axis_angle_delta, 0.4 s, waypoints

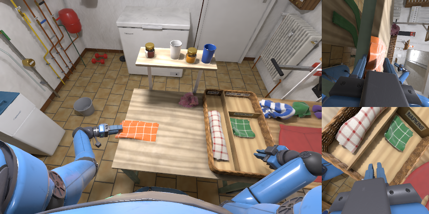R 360 -444 135, 40 15 -91, 73 -66 21, 12. L 483 310 6, 38 -87 -32, 0 -34 94, 50. Base. Head 6 54. Camera 103 7 817, 58 6 -81, 10 -99 0

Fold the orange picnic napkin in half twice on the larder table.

right position: 0.0 0.0 0.0
left position: 0.0 0.0 1.3; rotation: 0.02 -0.83 0.55 0.1
base: 0.0 0.0 0.0
